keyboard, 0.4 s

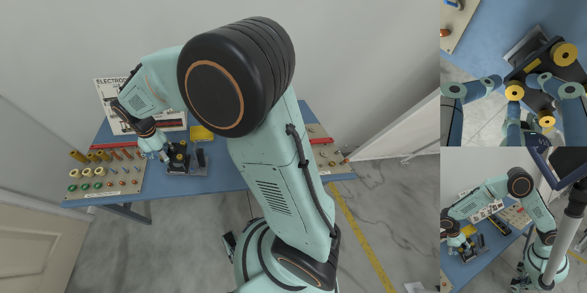R -239 512 319, 0 100 0, 97 0 26, 36, tips 0 -25 146, 23 13 147, -22 13 146. Base. Head -24 54. Camera 1520, 0 81 58, 100 0 0

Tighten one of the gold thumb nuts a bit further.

> d1 q48
